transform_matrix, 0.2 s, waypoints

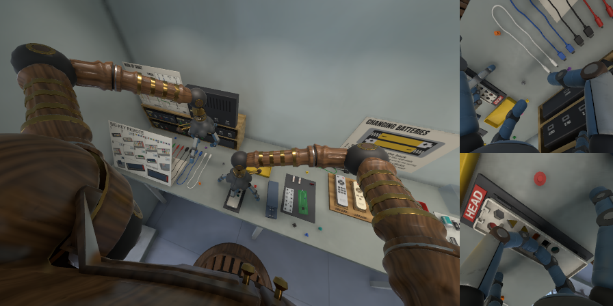R 478 115 21, 0 -1 -100, -99 15 0, 0, tips 0 -9 162, 121 0 174, 0 9 162, -122 0 174. L 603 358 189, -1 0 -100, 1 100 0, 60, tips 0 40 171, 146 0 158, 0 -40 171, -147 0 157. Base. Head 20 52. Camera 107 29 836, 58 21 -79, 34 -94 0
right matrix: -0.149 -0.989 -0.003 0.478 -0.989 0.149 -0.005 0.115 0.005 0.002 -1.000 0.021; gripper: 0.000; thumb: 0.000 -0.009 0.162; index: 0.121 0.000 0.174; middle: 0.000 0.009 0.162; ring: -0.122 0.000 0.174
left matrix: -1.000 0.013 -0.009 0.603 0.013 1.000 0.002 0.358 0.009 0.002 -1.000 0.189; gripper: 0.060; thumb: 0.000 0.040 0.171; index: 0.146 0.000 0.158; middle: 0.000 -0.040 0.171; ring: -0.147 0.000 0.157
base: 0.000 0.000 0.000
head: 0.349 0.900

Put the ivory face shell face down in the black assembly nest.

right matrix: -0.145 -0.989 -0.002 0.478 -0.989 0.145 0.002 0.115 -0.002 0.002 -1.000 0.015; thumb: 0.000 -0.007 0.160; middle: 0.000 0.006 0.160; ring: -0.121 0.000 0.174
left matrix: -1.000 -0.002 0.000 0.605 -0.002 1.000 0.002 0.358 0.000 0.002 -1.000 0.190; index: 0.146 0.000 0.157; middle: 0.000 -0.039 0.171; ring: -0.158 0.000 0.142
head: 0.347 0.900
